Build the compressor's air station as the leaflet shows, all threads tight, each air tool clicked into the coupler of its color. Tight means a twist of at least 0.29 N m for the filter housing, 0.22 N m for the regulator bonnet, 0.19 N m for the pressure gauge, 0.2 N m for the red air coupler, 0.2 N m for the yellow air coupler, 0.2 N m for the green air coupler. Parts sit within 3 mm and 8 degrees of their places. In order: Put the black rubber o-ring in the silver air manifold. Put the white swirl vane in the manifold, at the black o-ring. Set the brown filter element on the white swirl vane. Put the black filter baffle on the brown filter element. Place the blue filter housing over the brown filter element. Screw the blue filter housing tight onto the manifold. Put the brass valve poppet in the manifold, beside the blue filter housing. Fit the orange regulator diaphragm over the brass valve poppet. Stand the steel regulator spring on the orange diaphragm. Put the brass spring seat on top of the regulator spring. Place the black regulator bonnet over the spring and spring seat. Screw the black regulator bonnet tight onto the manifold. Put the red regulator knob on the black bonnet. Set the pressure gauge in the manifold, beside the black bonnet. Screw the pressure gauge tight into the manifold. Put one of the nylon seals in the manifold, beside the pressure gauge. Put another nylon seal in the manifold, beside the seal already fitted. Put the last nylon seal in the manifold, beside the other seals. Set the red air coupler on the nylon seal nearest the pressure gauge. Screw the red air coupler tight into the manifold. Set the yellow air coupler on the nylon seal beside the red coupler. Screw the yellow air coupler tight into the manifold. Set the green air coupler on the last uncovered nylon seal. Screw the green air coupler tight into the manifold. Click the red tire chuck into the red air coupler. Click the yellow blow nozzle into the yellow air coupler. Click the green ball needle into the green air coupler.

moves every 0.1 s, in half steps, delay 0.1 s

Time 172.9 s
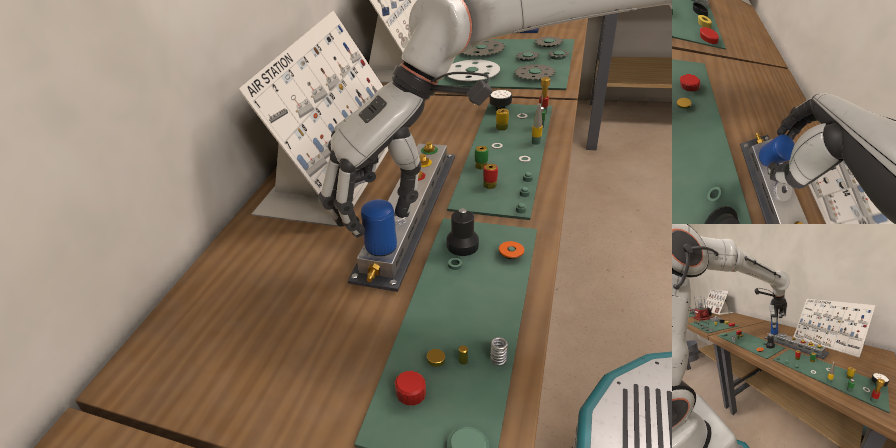C536 R499625423501600501407501463056t522528677i533605679m509605678r486557594l470556584e627552409

R500498502498430499500
R500498502498424499500
R500498502498420499500
R502498501497422497500
R502500500497428497500
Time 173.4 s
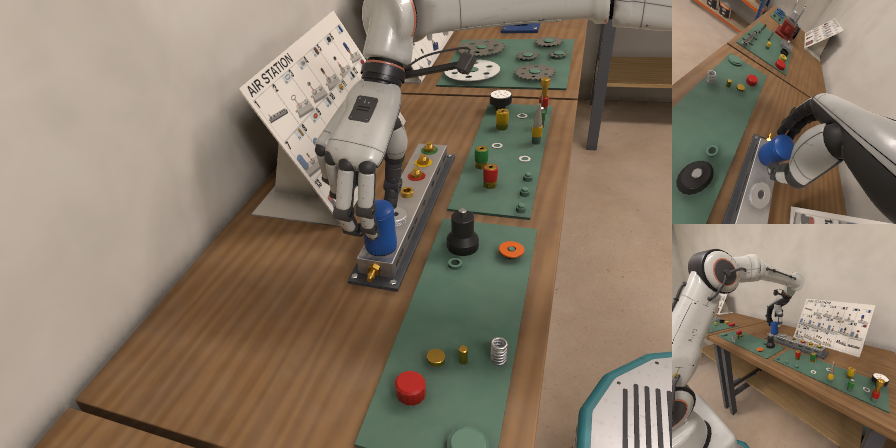C536 R499625423499600502453501412056t522528677i533605679m509605678r486557594l470556584e610561418

R500500500497434497500
R500500500499446496500t499504500i500494500m500495500
R501500498499466496500t499505500
R501498498499484496500i500493500m500495500
Rt500504500m500495500
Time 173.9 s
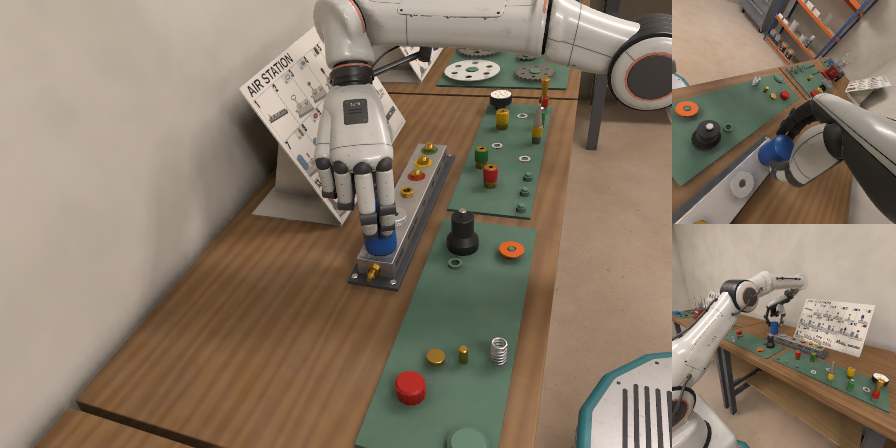C536 R499625423499600501499501400048t521532677i534600679m509601678r486557594l470556584e591576423

Rt500504500i500498499
R504500501t501507499i500494499m500497499r500500499
Rt501516496i499489497m500493497r500500496l501501497
Rt502526493i498485496m499488495l501501496
Rt503526493i498485496r500500496
Rt503527493i498484496m499487496r500500496l501501497
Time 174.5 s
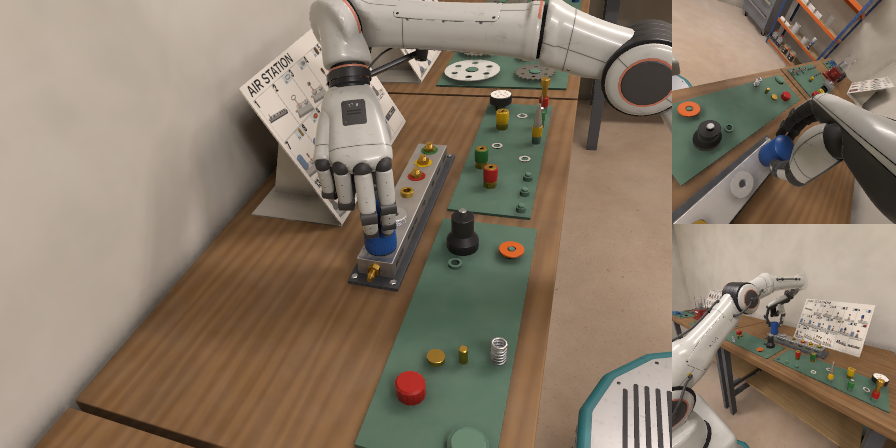C536 R499625423500600501500501400043t521534676i534598678m509598678r486557590l470557582e590578424

Rm500487496r500500496l501501497
Rr500501496l500501497
Rr499501496l500500497
R502498501r499501496l500500497
R502498501500510500500r499501496l500501497
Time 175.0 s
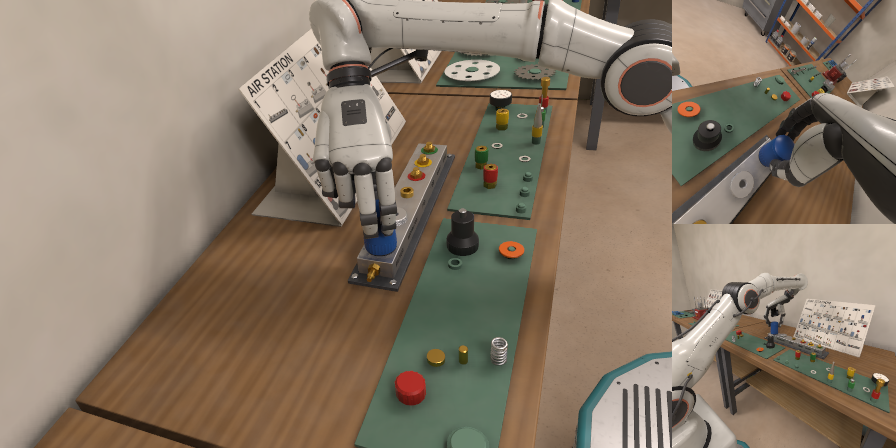C536 R499625423500600501500501400042t521534676i534598678m509598677r486558585l470558577e590578424

R502498501500532500500
R504498501500552500500r500502498l500501498
R504498501500566502500
R504498501500574502500
R504498501501578504500t505527493r499502499l500500499
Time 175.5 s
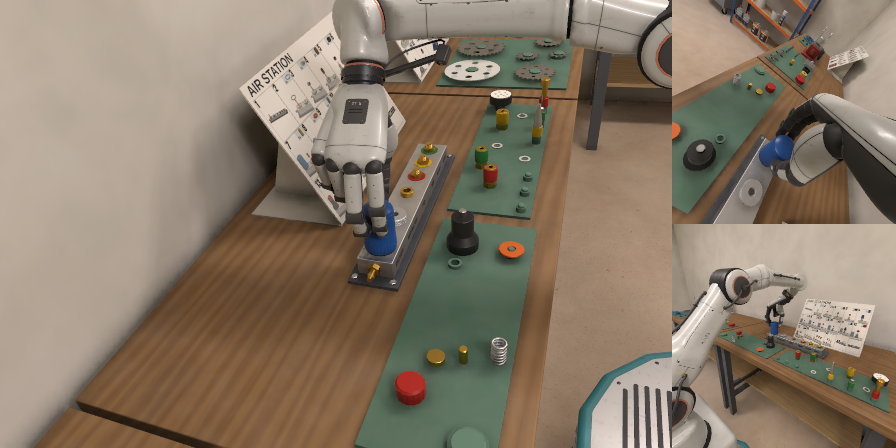C536 R499625423502600501465501406042t520534676i534597678m509598677r486559580l469559573e601567421

R504498501501582504500
R504498501503582503500
R504498501503574503500
R504498501503566503500
R504498501503554503500
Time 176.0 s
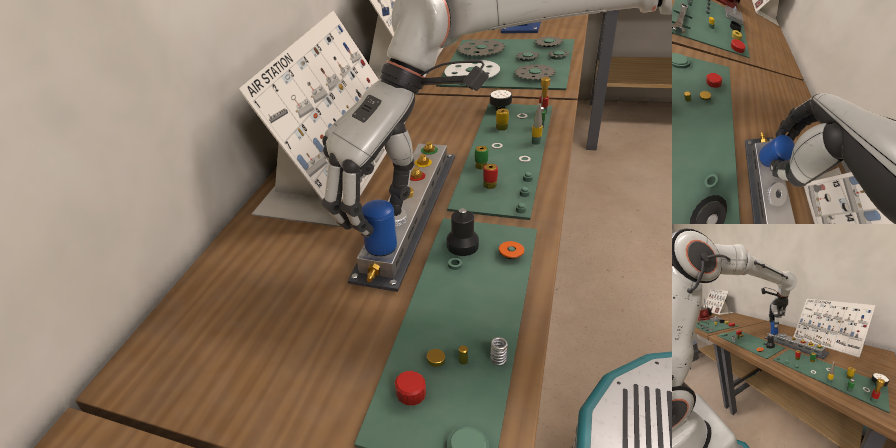C536 R499625423503600499411502454042t519535676i534597678m509598677r485561580l468559572e623554412

R504498501503544503500t508527493
R502498501502538501500
R502498501504538499500
R503498503504540499500t512527493
R503498503502538501500
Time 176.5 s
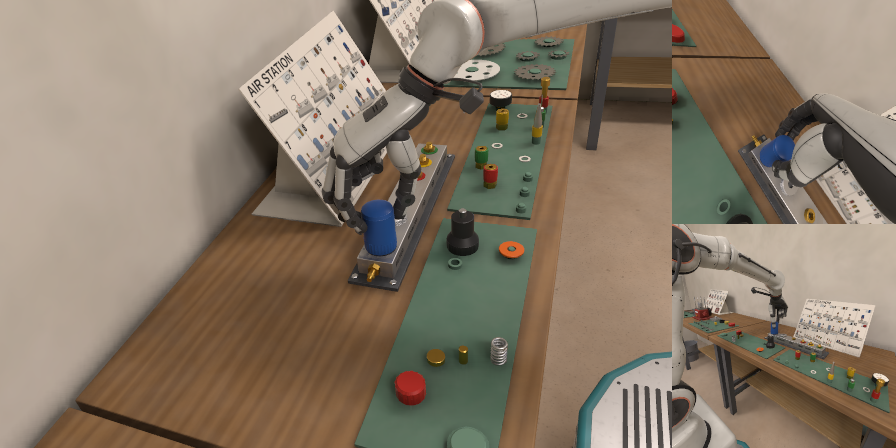C536 R498625422502600499400502493041t515535676i535596678m509599678r485561580l468559572e631551407

R503498503502524501500t515527493m499486495
hold
Rt518527493m499485495
hold
R503498503500506500500t514520496i497489498m500489497
Rt504507499i499496499m500496499
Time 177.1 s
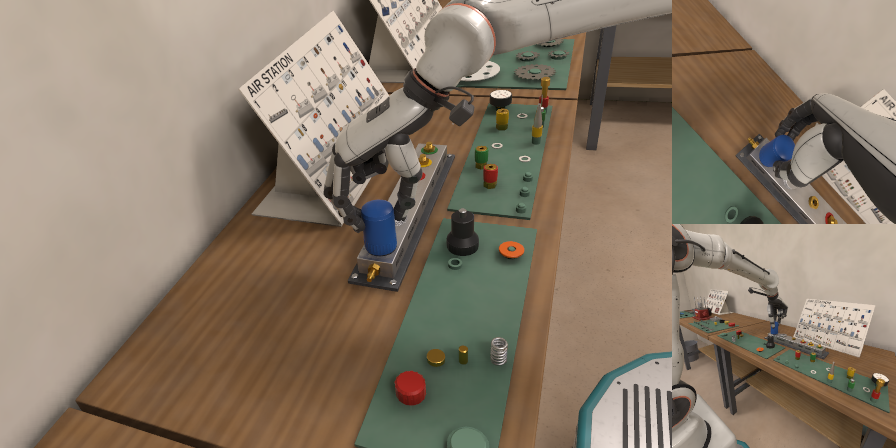C536 R498625423501600500400501508041t514535676i536596678m509599678r485561580l468559572e633550406

Rt499500500i500501500m500501500
R502498501t497499500m500501500
Rt498498500i499501500m500502500
R502498501t499498500i499501500m500502500
Rt501495500i499506500m500505500r500499502l500499502
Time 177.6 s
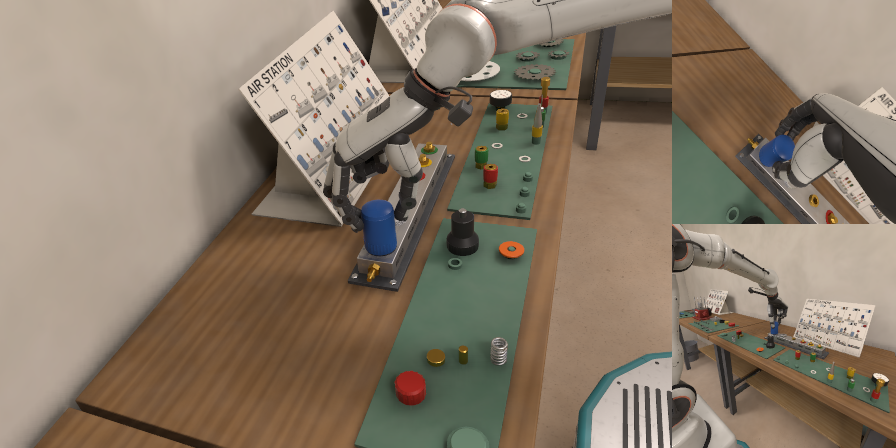C536 R498625423501600500401501511046t514533676i536599678m509601678r485561580l468559572e633550406

Rt504496500i499507499m500503499r500500505
Rt506497501i498505500m500502500r500499506l501497507
Ri499501500r501495506l501499504
Rt503500500i499499500r501496506l502498507
Rt502500500r500499506l501499506
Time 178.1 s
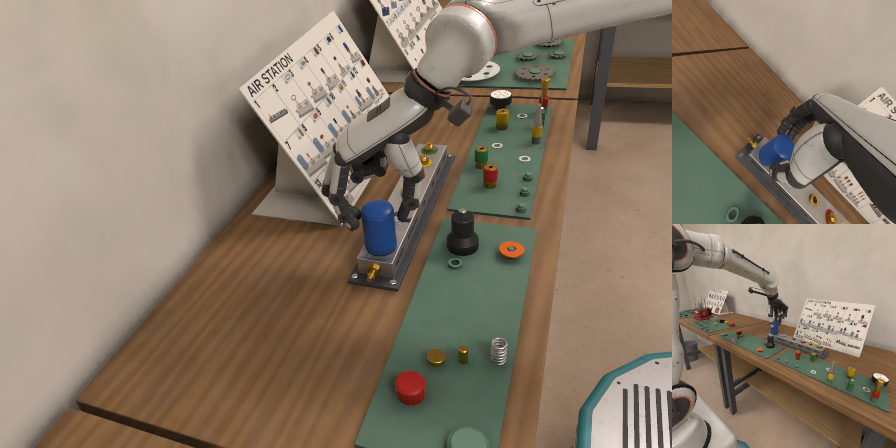C536 R498625423501600500401501511056t519528677i534606678m509605678r486559586l469556578e634550406

Rr500501505
Rr500500503
R502498501500496500500r500500502l501500501
R502498501500478500500
R502498501500458500500
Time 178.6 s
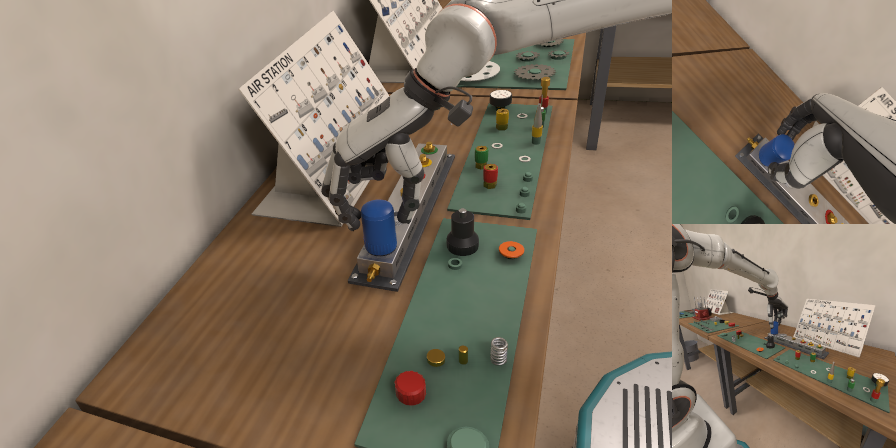C536 R498625423501600500401501510056t521528677i534605678m509605678r486557593l470555584e633550406

R502498501500448500500
R502498501498458500500
R502498501498480500500
hold
hold
